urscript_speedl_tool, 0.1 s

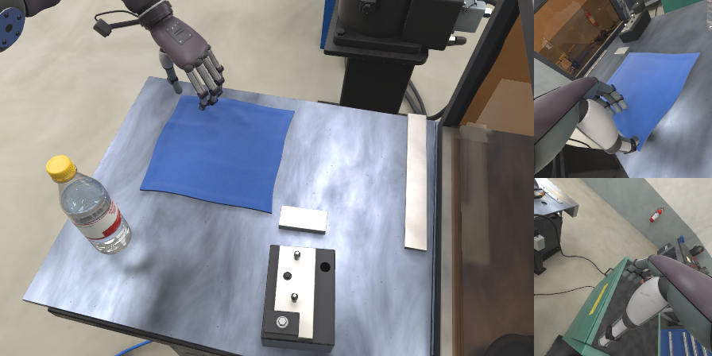R -177 173 -550, 0 100 0, 97 0 -23, 114, tips 15 -24 137, 21 109 141, 4 109 141, -13 110 136, -28 111 118. L -168 599 605, 4 100 -3, -78 5 62, 56, tips 15 -7 140, 21 -78 141, 4 -77 140, -12 -78 136, -27 -81 121. Camera 639, -2 83 56, 100 2 0

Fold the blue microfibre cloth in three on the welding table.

speedl(in_tool([0.000, 0.000, 0.000, 0.00, 0.00, 0.00]), a=5) # right
rq_move(0) # right
set_thumb([0.000, 0.000, 0.000]) # right
set_index([0.000, 0.000, 0.000]) # right
set_middle([0.000, 0.000, 0.000]) # right
set_ring([0.000, 0.000, 0.000]) # right
set_little([0.000, 0.000, 0.000]) # right
speedl(in_tool([-0.004, 0.003, 0.057, 0.00, 0.00, 0.00]), a=5) # left
rq_move(129) # left
set_thumb([0.000, 0.000, 0.000]) # left
set_index([0.000, 0.000, 0.000]) # left
set_middle([0.000, 0.000, 0.000]) # left
set_ring([0.000, 0.000, 0.000]) # left
set_little([0.000, 0.000, 0.000]) # left
